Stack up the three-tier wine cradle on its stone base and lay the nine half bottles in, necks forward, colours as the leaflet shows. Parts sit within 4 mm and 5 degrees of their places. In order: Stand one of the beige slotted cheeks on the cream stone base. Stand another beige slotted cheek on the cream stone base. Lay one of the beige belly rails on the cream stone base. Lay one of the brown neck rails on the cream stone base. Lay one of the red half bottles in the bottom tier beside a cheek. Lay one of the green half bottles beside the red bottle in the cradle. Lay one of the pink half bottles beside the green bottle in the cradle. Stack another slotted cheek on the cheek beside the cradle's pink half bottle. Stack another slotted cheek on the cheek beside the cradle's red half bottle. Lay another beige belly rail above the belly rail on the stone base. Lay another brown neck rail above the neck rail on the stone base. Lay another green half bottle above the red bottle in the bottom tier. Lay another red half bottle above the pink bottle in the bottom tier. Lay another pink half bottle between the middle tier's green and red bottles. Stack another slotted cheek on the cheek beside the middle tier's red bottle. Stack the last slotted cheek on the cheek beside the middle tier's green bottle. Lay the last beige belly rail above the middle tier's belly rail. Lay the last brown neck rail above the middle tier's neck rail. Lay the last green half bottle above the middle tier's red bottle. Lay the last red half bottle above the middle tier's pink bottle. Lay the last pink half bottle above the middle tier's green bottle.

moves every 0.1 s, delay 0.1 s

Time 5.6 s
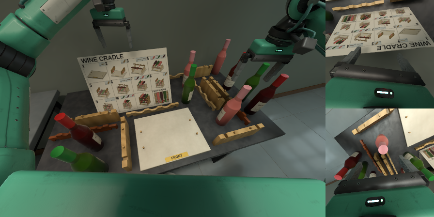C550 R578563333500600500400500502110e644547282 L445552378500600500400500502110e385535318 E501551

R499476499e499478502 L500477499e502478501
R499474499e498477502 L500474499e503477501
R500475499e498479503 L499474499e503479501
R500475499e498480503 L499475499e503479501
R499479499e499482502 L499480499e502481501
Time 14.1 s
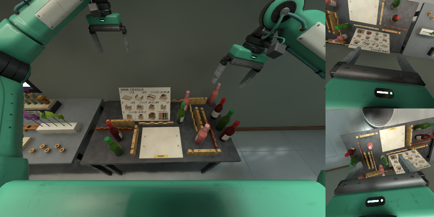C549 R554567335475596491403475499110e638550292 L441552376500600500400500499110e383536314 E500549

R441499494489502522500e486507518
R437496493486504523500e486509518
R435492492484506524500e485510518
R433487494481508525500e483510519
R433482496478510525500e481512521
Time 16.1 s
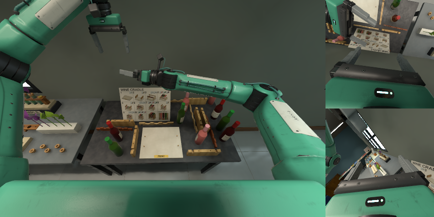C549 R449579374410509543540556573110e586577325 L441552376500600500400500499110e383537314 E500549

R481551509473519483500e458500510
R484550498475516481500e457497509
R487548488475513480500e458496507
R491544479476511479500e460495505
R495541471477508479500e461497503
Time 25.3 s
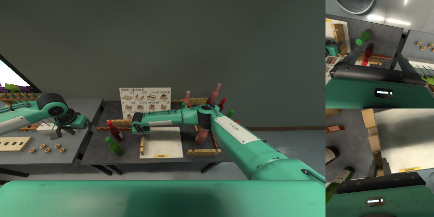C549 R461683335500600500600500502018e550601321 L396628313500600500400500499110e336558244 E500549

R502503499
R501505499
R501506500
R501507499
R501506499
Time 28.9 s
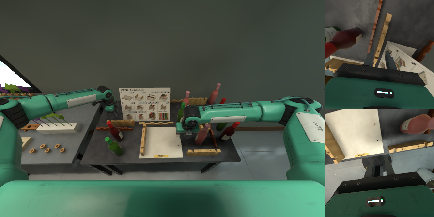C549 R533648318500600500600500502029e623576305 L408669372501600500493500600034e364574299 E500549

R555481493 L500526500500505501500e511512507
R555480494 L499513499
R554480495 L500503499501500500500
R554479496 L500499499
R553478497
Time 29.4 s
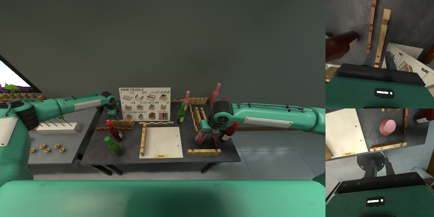C549 R561637316499600500600501502029e646566281 L407676372500600501498499600034e366577300 E500549

R553478498
R552479498
R553482496
R552486495
R540494496
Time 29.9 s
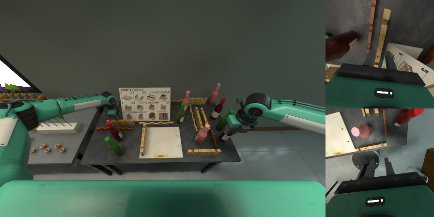C549 R588628315499600500600501502029e657559253 L407676373500600501497499600034e366577301 E500549

R527502497
R513504499
hold
hold
hold
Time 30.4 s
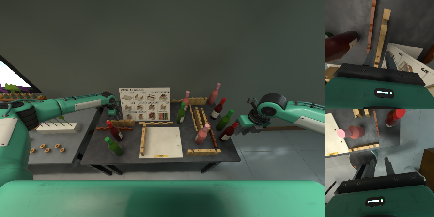C549 R596629314500600500600500502029e658559246 L407676373500600501497499600034e366577301 E500549

hold
hold
R499499499 L499499499
R498499499
hold
L499500498
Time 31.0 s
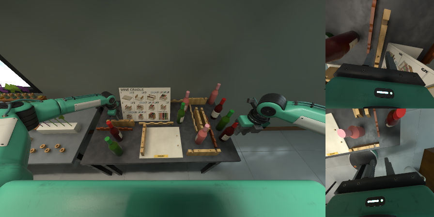C549 R595629314500600500600500502029e658559247 L407676373500600501497499600034e366577301 E500549

hold
hold
L500511499
L500524499
L500532498
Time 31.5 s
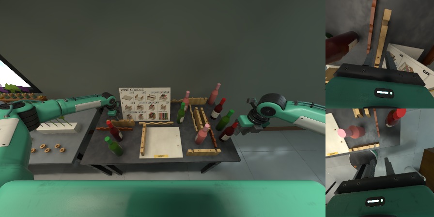C549 R595629314500600500600500502029e658559247 L407681372500600500497500600034e367580301 E500549

L499531499
L499525499500500500500
L499517499e510509505
L499509499
L500504499
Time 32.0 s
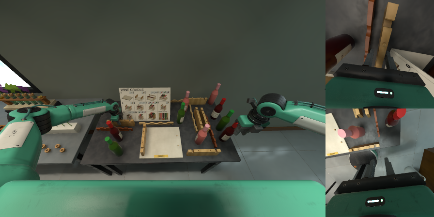C549 R595629314500600500600500502029e658559247 L407693372500600500497500600034e371586303 E500549

hold
hold
L499499499500500500466
hold
hold
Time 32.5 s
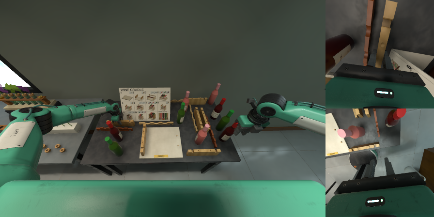C549 R595629314500600500600500502029e658559247 L407694372500600500497500600018e371587303 E500549

hold
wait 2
L500487500
L501472500
R499499498 L503456499500503500500
L506447497500507500500e487472498
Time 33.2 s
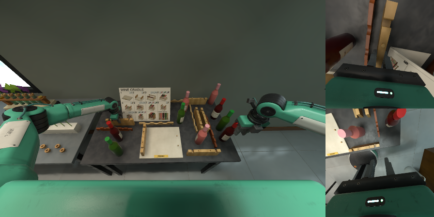C549 R595629314500600500600500502029e658559247 L407684372500600500499500600018e368582301 E500549

L512442497500512500500
L520443496500516500500
L532451493500519500500
L541462491500520500500e508483511
L550478491499521500500
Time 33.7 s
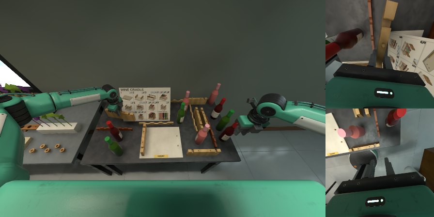C549 R595629314500600500600500502029e658559247 L420658370500600501527499596018e365569302 E500549

L556491493499521500500
L559501492500521500500
L558504490500520499500e532505523
L556506485500520499500e532506521
L556507482500520500500e534508520
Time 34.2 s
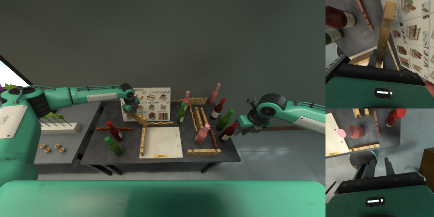C549 R595629314500600500600500502029e657559247 L450658365500600500560500580018e379570313 E500549

L556508480500520500500e536510519
L556508481500520499500e539508519
L555508480500520499500
L554508479500520500500
L553509477501520500500
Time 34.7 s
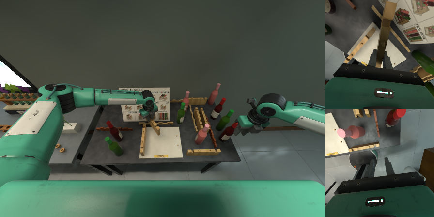C549 R595629314500600500600500502029e657559247 L479663356500600500585500553018e398575322 E500549

L552510476500520499500e542510511
L551510475500520499500e543510509
R499499499 L551510476500520500500e545510507
L550513475500520500500e547512505
L550516475500518500500e548513502
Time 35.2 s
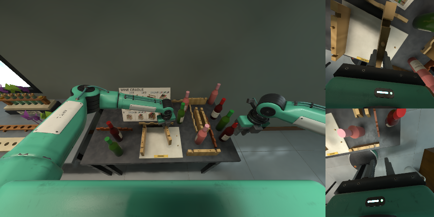C549 R595629314500600500600500502029e657559247 L506669344500600500598500519018e421580327 E500549

L546521477501514499500
L541525480501510499500
L526526486500506499500
L512522492
L502513497
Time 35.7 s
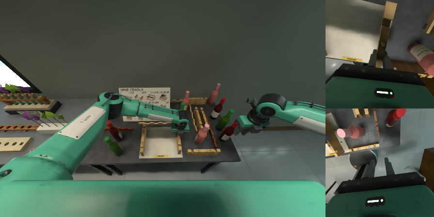C549 R594629314500600500600500502029e657559247 L523682336500600500600500503018e438589325 E500549

hold
hold
hold
L500500501
L500502502
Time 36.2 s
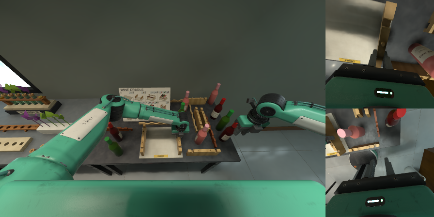C549 R595629314500600500600500502029e657559247 L524683336500600500600500503018e439590324 E500549

L500505501
L499506500
L499506499
L499507498501500500500
L500505498
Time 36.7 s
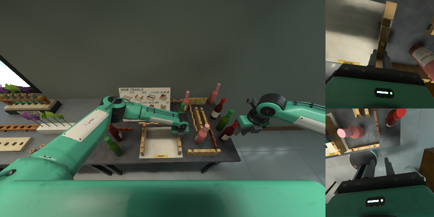C549 R595629314500600500600500502029e657559247 L524687336500600500600500503018e440593324 E500549

L499503499
L499502499
hold
hold
hold
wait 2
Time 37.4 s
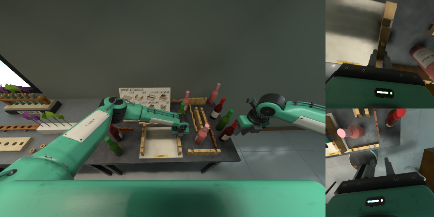C549 R595629314500600500600500502029e657559247 L524687337500600500600500503018e440593324 E500549

hold
hold
L499502499500500500514
L499502499500500500511
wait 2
L499498498
L499489498
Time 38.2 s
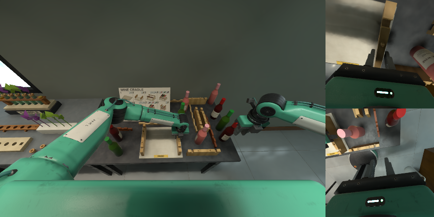C549 R595629314500600500600500502029e657559247 L524688336500600500600500503029e440593323 E500549

L498477499e498485506
L498466501500494500500
L497462503500488500500
L494466506500483500500
L491475509500481500500
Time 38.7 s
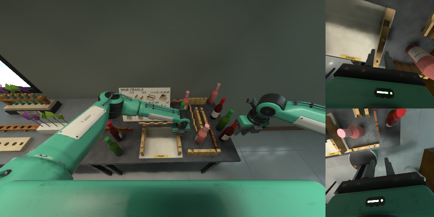C549 R595629314500600500600500502029e657559247 L523675337500600500599500514029e436585326 E500549

L488484512500480500500
L484492516500480500500
L484499517500480500500
L485505517500480500500e492503499
L486508516500481500500e495503499
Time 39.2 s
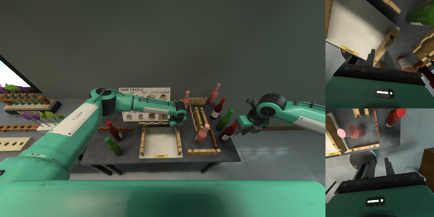C549 R595629314500600500600500502029e657559247 L517670345500600500588500548029e430584327 E500549

L485509516500481500500
L484510517500480500500
L484510517500480499500
L484509517501480499500
L484509516501480500500
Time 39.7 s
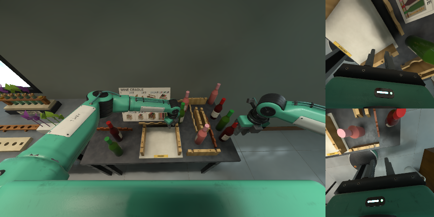C549 R595629314500600500600500502029e657559247 L509675354500600500565500576029e426587325 E500549

L484509516500481500500
L484508516500480500500
L484507517500480500500
L484507517501480500500e499503499
L484507517501480500500
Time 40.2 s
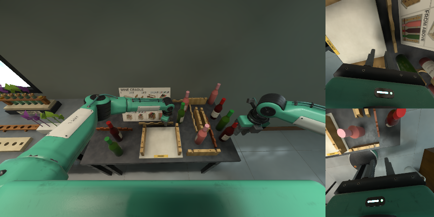C549 R595629314500600500600500502029e657559247 L501680363500600500534500594029e423590324 E500549

L483506517500481500500
L482506519500481500500
L481507520500482500500
L483508518501487500500
L486510514501493500500
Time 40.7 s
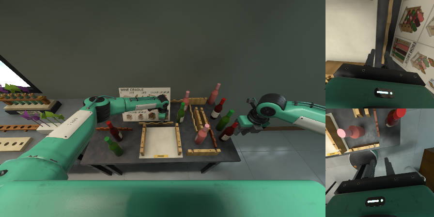C549 R595629314500600500600500502029e657559247 L493684373500600500501500600029e422593323 E500549

L492507507
hold
L499499499500500500500
hold
L499500499
L499511500
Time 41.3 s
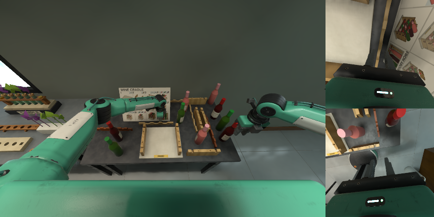C549 R595629314500600500600500502029e657559247 L490686376500600500497500600029e423594323 E500549

L499524501
L499533501
L499533500e521517493
L499526500
L500518499
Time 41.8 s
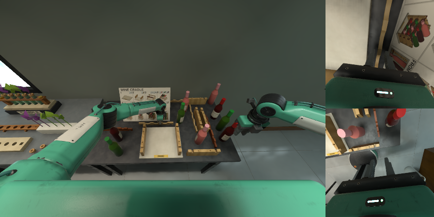C549 R595629314500600500600500502029e657559247 L490700377500600500497500600029e431602319 E500549

L500510498
L499504498
L499499500
hold
hold
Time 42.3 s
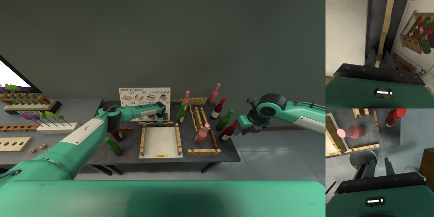C549 R595629314500600500600500502029e657559247 L490704377500600500497500600029e433604319 E500549

L499499499500500500471
hold
hold
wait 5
L499499498
hold
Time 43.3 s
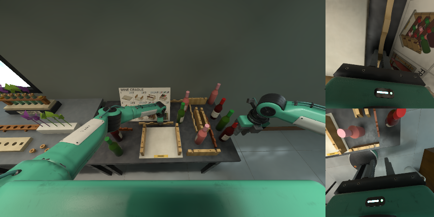C549 R595629314500600500600500502029e657559247 L490704377500600500497500600011e433604319 E500549

hold
hold
L498489499
L498477498
L499460498
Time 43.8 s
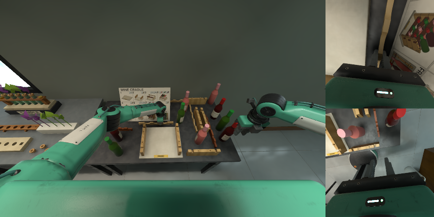C549 R595629314500600500600500502029e657559247 L489700377500600500497500600011e429602320 E500549

L502451494e480473511
L506449487e480472510
L510456477e484477507
L515464466e487484504
L519470459e491486503
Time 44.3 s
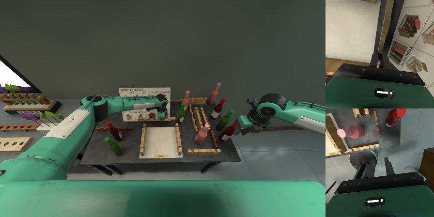C549 R595629314500600500600500502029e657559247 L494678368500600501497499600011e419589324 E500549

L518481461e497493502
L515490469e503498501
L509505481e505505499
L504514492
L500512497
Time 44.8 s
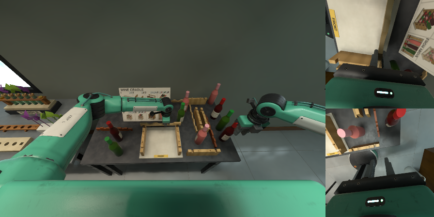C549 R595629314500600500600500502029e657559247 L501675356500600500497500600011e419589324 E500549

L499503499
hold
hold
L499505499
L498510499
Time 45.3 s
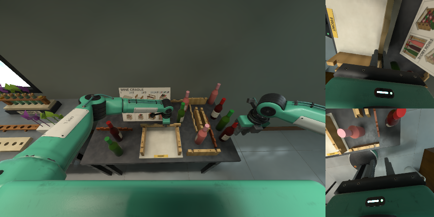C549 R595629314500600500600500502029e657559247 L501677356500600500497500600011e419590324 E500549

L498512499
L498510499
L499508499
L499506499
L498505499
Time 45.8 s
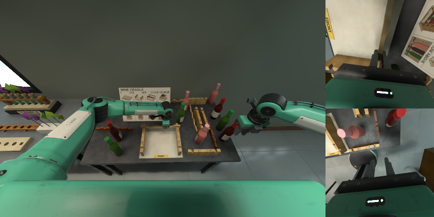C549 R595629314500600500600500502029e657559247 L500682356499600500497500600011e421593323 E500549

L498505499500501498500
L498506499
L499507499
L499507499
L499507499
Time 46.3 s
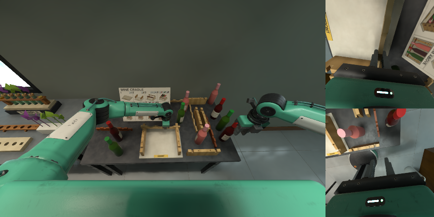C549 R595629314500600500600500502029e657559247 L500685356499600500498500600011e421594323 E500549

L498507499
hold
hold
L497499499
L497491499
L498483499e495489503
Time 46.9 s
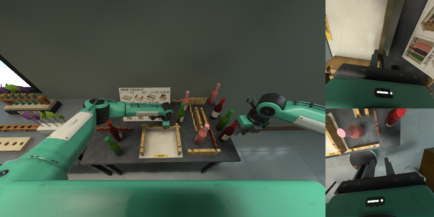C549 R595629315500600500600500502029e657559248 L500684356500600500498500600011e420594322 E500549

L499478499
L499485498
hold
hold
hold
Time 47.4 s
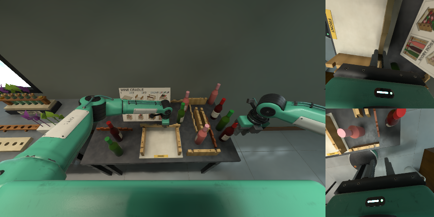C549 R595629314500600500600500502029e657559247 L500679356500600500498500600011e419591323 E500549

hold
hold
L499499499500500498500
L499500499501500496500
L499502499501500496500
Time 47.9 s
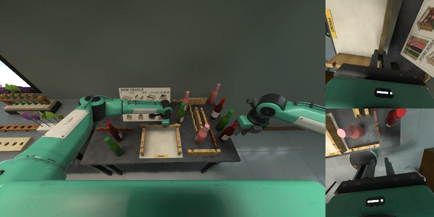C549 R595629314500600500600500502029e657559247 L500679356503600500498500600011e417591323 E500549

L500504499500500497500
L499506499
L499508499
L499508499
L499507499
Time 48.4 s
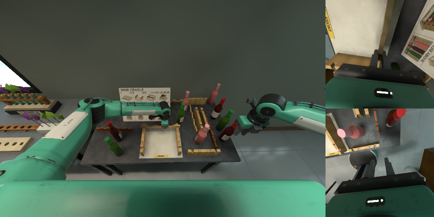C549 R595629314500600500600500502029e657559247 L500683356506600500498500600011e417594322 E500549

L498505499
L498504499
L497504499
L498506499
L500506499
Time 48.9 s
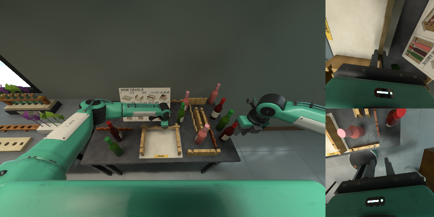C549 R595629314500600500600500502029e657559247 L500686356505600500498500600011e417595321 E500549

L500504499
L499502499
hold
hold
hold
L498500499500499500514
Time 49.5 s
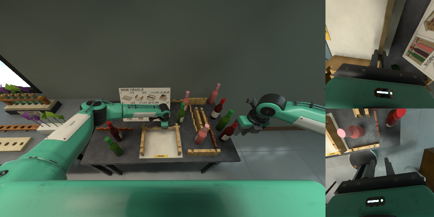C549 R595629314500600500600500502029e657559247 L500687356506600500498500600011e418596321 E500549

L498500499500499500512
L499500499
hold
L499493499
L499483499
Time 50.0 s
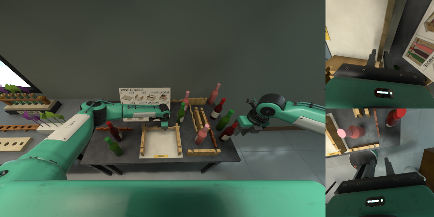C549 R595629314500600500600500502029e657559247 L500687356506600500497500600023e417596321 E500549

L493472501
L484465504e483477506
L472466510e476477504
L460474516500501501500
L452484519500501501505
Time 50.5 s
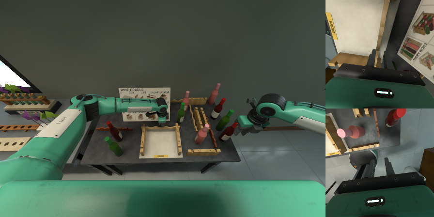C549 R595629314500600500600500502029e657559247 L492673359506600500497500600023e406586322 E500549

L450492520
L449497519500500501500
L449499520500501502500e476493492
L447501520e478494492
L445504518e477496490
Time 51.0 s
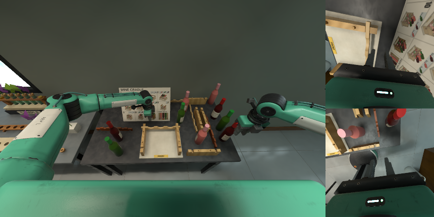C549 R595629314500600500600500502029e658559247 L466670369504600500499500600028e392582318 E500549

L443506514500500501500e476498488
L444506509e477499488
L444507506500501502500e477500486
L445508502e477501485
L445508498e476499484
